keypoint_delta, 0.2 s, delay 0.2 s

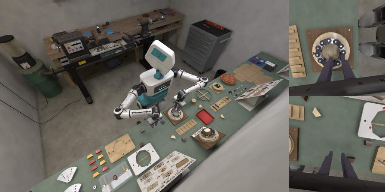R 80 1085 488, 0 100 0, -84 0 -55, 30. L 339 1151 715, 0 100 0, -59 0 80, 28. Base. Camera 2095, -1 79 61, 100 1 0

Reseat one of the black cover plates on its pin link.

L514499487493500491511500508 B500500500
